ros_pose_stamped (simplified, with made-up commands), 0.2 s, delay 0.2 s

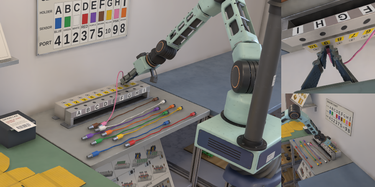R 692 -139 87, 71 2 -70, -1 100 1, 12. Base. Camera -614 1305 855, 59 -70 -39, -74 -67 9
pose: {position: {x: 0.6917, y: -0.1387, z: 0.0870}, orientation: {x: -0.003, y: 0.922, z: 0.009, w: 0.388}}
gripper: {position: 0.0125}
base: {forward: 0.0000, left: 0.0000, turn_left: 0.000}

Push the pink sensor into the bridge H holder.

pose: {position: {x: 0.6913, y: -0.1389, z: 0.0891}, orientation: {x: -0.003, y: 0.921, z: 0.009, w: 0.388}}
gripper: {position: 0.0249}
